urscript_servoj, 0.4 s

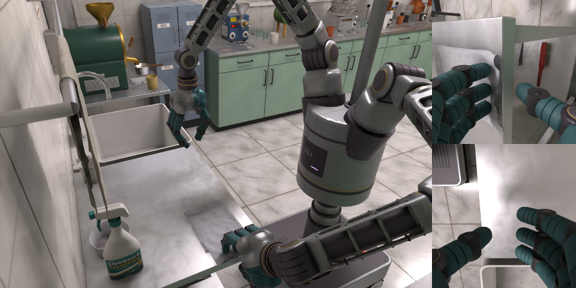R joints -19 36 -30 108 -5 38 -2, 637 -262 1016, 0 0 -100, 100 0 0, 40, tips 0 -35 232, 37 33 234, 0 33 234, -37 33 235. L joints 62 72 56 82 -38 60 -95, 682 284 861, 0 -68 -73, 0 73 -68, 40, tips 0 35 232, 37 -33 235, 0 -33 235, -37 -35 235. Torso joints 177. Camera 1034 856 1695, -36 -78 -52, -91 42 0
servoj([-0.3263, 0.6239, -0.5213, 1.8924, -0.0873, 0.6549, -0.0359]) # right
rq_move(205) # right
set_thumb([0.000, -0.035, 0.232]) # right
set_index([0.037, 0.033, 0.234]) # right
set_middle([0.000, 0.033, 0.234]) # right
set_ring([-0.037, 0.033, 0.235]) # right
servoj([1.0765, 1.2643, 0.9788, 1.4327, -0.6714, 1.0488, -1.6578]) # left
rq_move(205) # left
set_thumb([0.000, 0.035, 0.232]) # left
set_index([0.037, -0.033, 0.235]) # left
set_middle([0.000, -0.033, 0.235]) # left
set_ring([-0.037, -0.035, 0.235]) # left
set_torso([0.177])

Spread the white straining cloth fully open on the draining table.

rq_move(204) # right
set_thumb([0.000, -0.036, 0.231]) # right
set_middle([0.000, 0.032, 0.234]) # right
set_ring([-0.037, 0.033, 0.234]) # right
servoj([1.1013, 1.3228, 1.0113, 1.3594, -0.6218, 1.1179, -1.7382]) # left
rq_move(223) # left
set_thumb([0.000, 0.027, 0.232]) # left
set_index([0.037, -0.025, 0.234]) # left
set_middle([0.000, -0.025, 0.234]) # left
set_ring([-0.037, -0.026, 0.235]) # left
